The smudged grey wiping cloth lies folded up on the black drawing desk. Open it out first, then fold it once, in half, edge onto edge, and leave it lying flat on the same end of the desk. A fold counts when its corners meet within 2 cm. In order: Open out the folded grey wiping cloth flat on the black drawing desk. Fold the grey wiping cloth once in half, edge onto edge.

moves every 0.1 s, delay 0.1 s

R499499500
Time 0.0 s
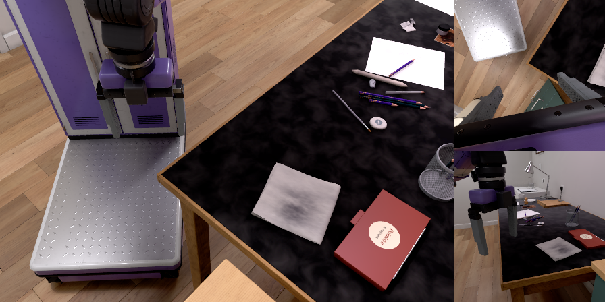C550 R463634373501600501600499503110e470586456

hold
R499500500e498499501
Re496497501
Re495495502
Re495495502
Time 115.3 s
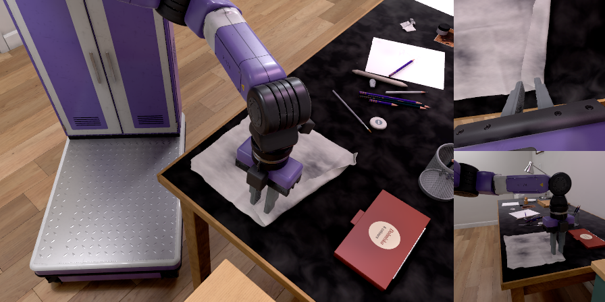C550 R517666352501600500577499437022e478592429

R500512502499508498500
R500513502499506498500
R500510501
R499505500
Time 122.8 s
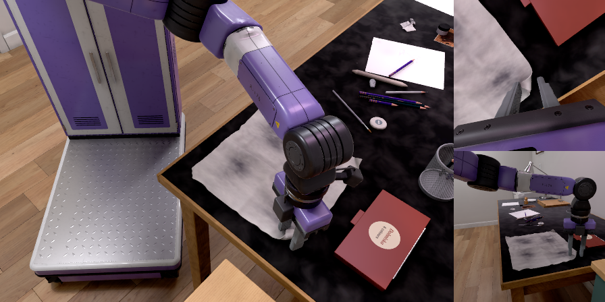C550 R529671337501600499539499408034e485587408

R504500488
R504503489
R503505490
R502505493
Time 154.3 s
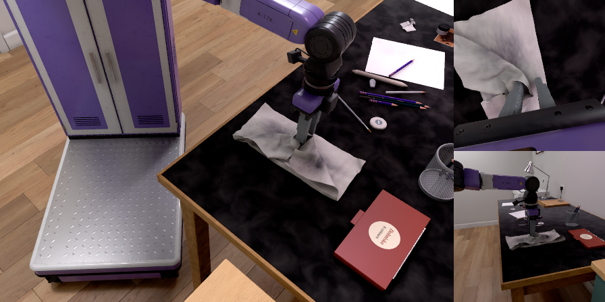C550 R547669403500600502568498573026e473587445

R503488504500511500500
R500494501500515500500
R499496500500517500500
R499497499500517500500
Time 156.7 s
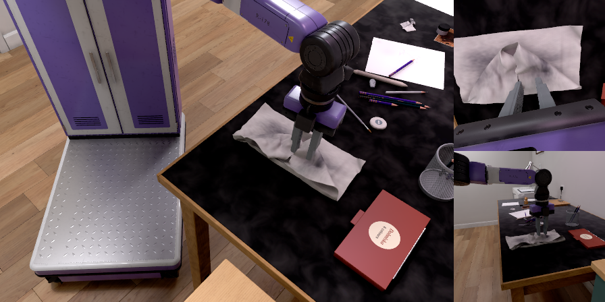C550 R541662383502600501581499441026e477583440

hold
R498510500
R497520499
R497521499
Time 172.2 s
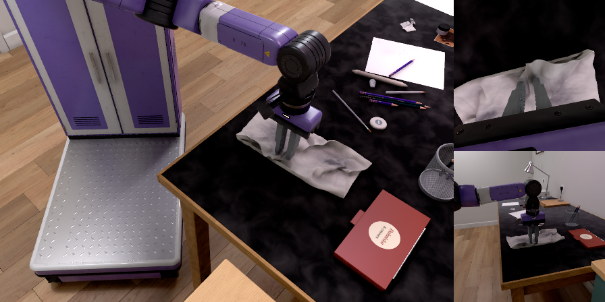C550 R534672393498600500426499567019e464605443

R497502502
R496502503500500500492
R496501502500500500495
R497501502
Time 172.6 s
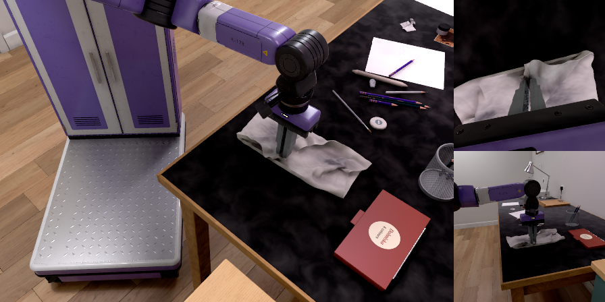C550 R533672394499600499426500567007e463605444

R497501501
hold
hold
hold
R498494501500506501500
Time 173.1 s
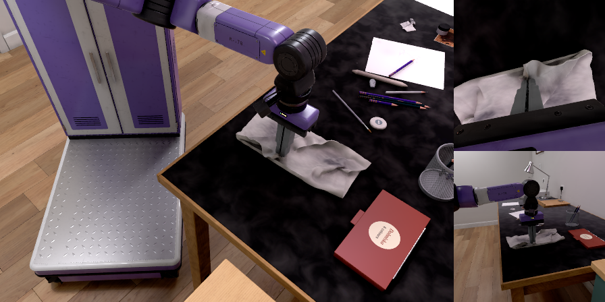C550 R532672394499600499426500567002e463605444

R499487502500513500500
R500483504500516500500
R498483504500516500500
R498483506501516500500
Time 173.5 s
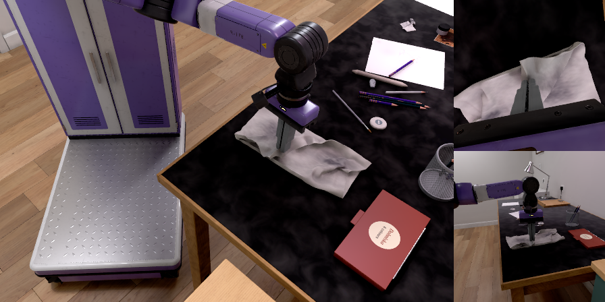C550 R532668395498600500438499578002e464602446

R498484507500516500500
R498484509500516500500
R498485509500514500500
R499490506500509500500
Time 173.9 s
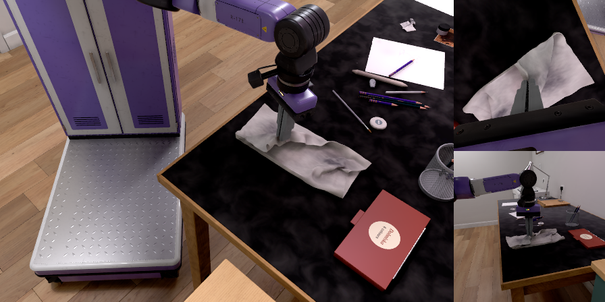C550 R532662398499600500458499591002e464598450

hold
hold
R499499500
R499498501
R498495506500506500500
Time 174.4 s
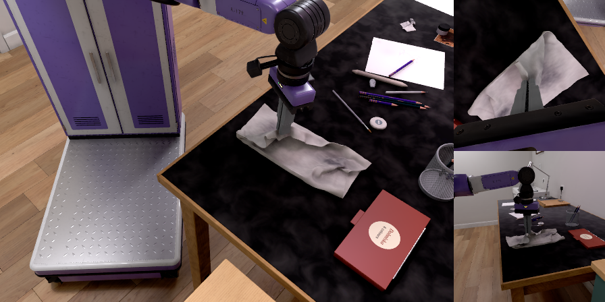C550 R532660399499600501466499594002e464596452

R497490512500514500500
R497489515500518500500
R497492514500518500500
R497496514500518500500
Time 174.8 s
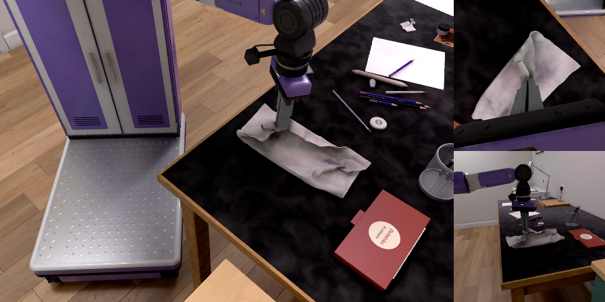C550 R531657403499600501482499598002e463593455

R497498514500518500500
R497501515500518500500
R497503515501519500500
R497504514501519500500
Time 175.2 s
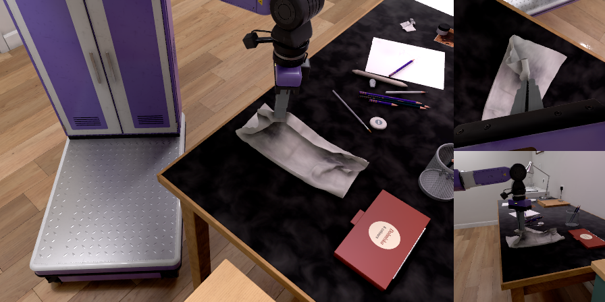C550 R531656410499600501510499600002e461591460

R497505513500518500500
R497507512500518500500
R498509510500518500500
R498512508500518500500
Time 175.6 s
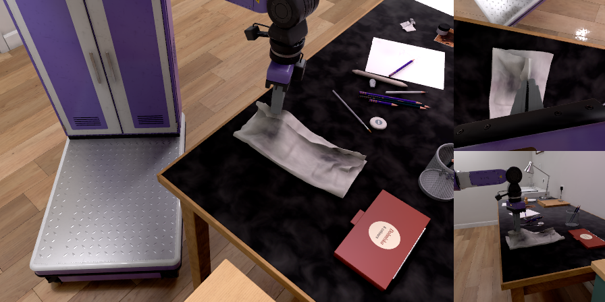C550 R530659415499600502538499593002e458590463

R498514507500518500500
R498516505500518499500
R498518504500518499500
R499513502500512500500
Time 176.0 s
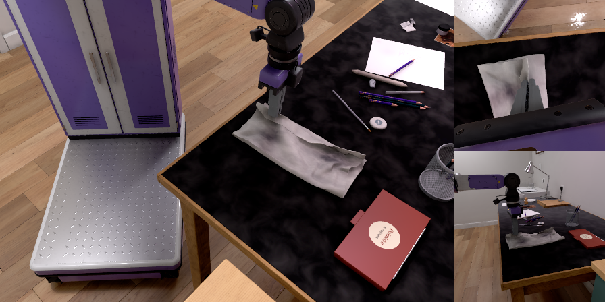C550 R529666418500600502562499579002e457590464

hold
hold
hold
R498499500500500499520
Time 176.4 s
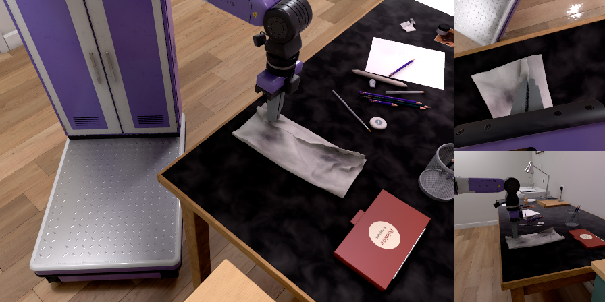C550 R529670418500600502570499572002e457591463

R498499499500500500540
R497498499500500500540
R497498499
hold
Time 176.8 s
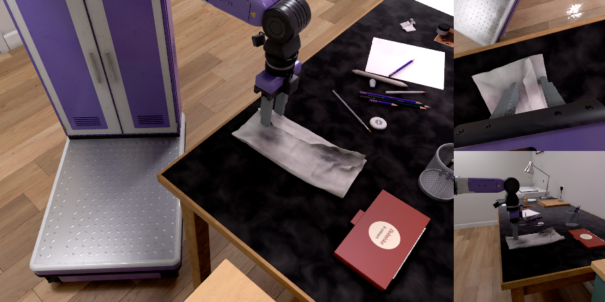C550 R529670418500600502570498572044e456591464

hold
hold
R497500504
R495502508500500500503
R494504510
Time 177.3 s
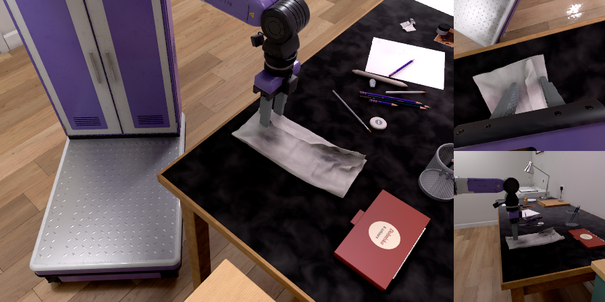C550 R528670419500600502570498572044e455591464

R495505510500500500495
R498503511
R502500511
R505498510500500500504
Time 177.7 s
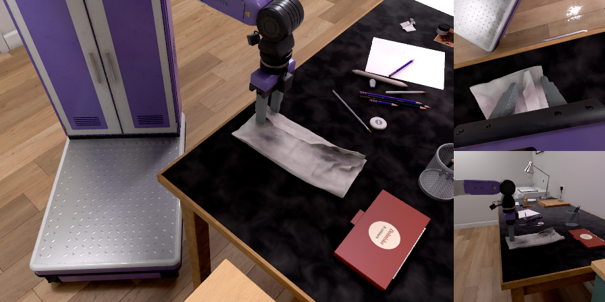C550 R526672423500600502569499572047e453592466

R506498508500500500490
R507496507
R507494507500500499510
R508493508
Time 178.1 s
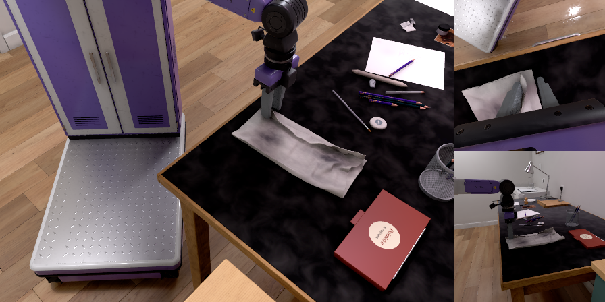C550 R529672427500600502570499572032e454591466

R509494509500500500500
R510498509
R510502509
R509504505
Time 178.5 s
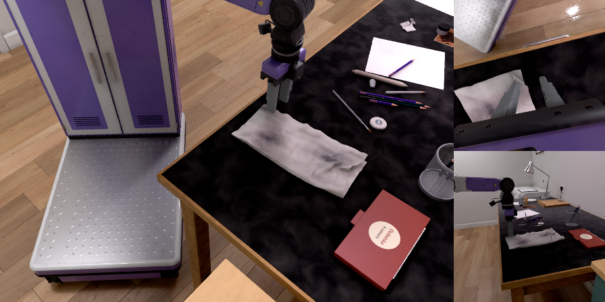C550 R534670431500600502570499572042e456589465

R507505501
R503503500
R501499500
R500493500
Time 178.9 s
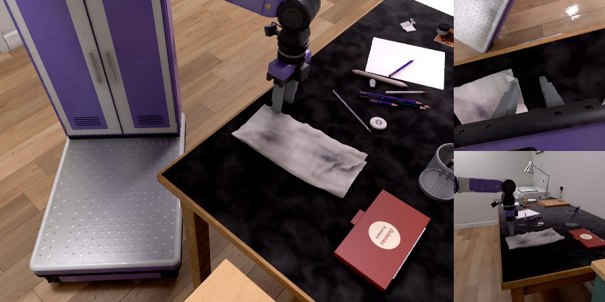C550 R537672432500600502570499572042e458589463

R500487498
R499483496
R497481492
R493484488
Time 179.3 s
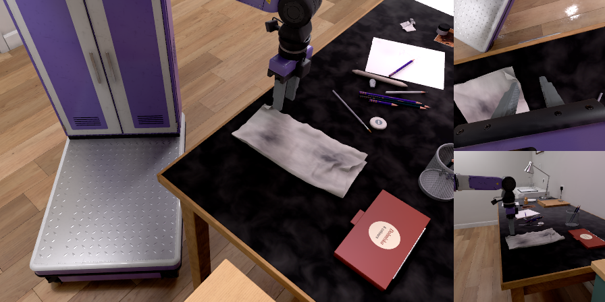C550 R537668431500600502570499572042e458588464

R489489484
R486494483
R486496484
R491498490
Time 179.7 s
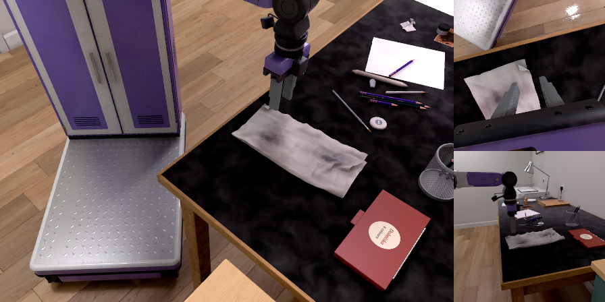C550 R533663425501600502570498572042e457587465

R496499497
hold
hold
R498501504500492500494
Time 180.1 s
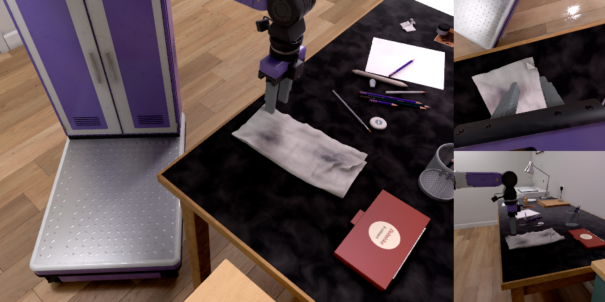C550 R531663423500600502570499572042e457587466

R497503507500484500500
R496504508500481500500
R497504508500481500500
R496506507500481500500
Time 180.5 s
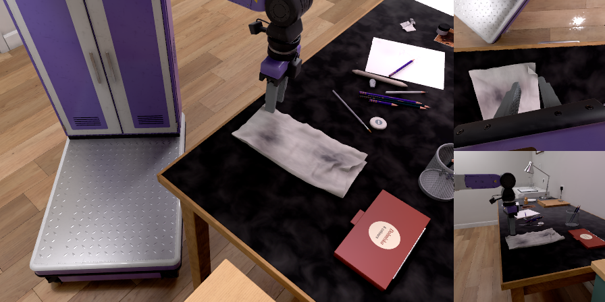C550 R530665426500600502552499586036e455589466

R496507506500481500500
R495507506500481500500
R495508506500482500500
R494509506500483500500
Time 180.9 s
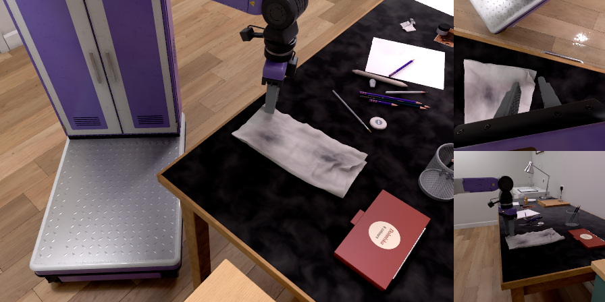C550 R529668428499600501528499596036e452593467

R495509507501485500500
R496506508500490500500
R498502509500495499500
R499498510
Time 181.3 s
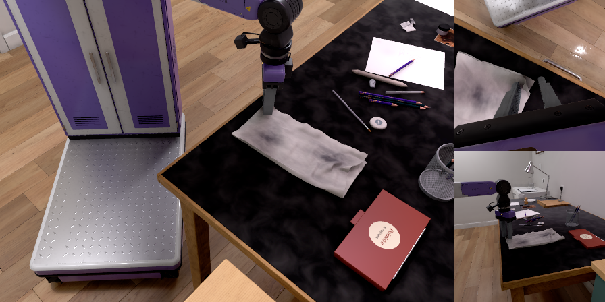C550 R527672432499600501506499600036e449596467

R499496510
R499496511
R499498510
R499501508
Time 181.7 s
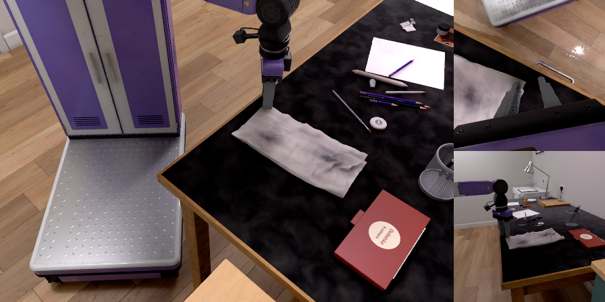C550 R527671437499600502505498600036e447596469

R499503506
R499502504
R499499502
R498494501
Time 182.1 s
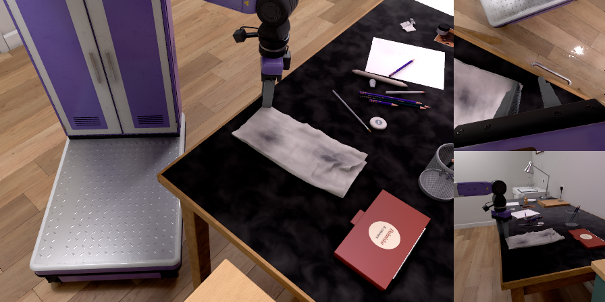C550 R527672439499600501505499600036e447596469

R498488499
R499484497500503500500
R500483494500506500500
R504485490500510500500
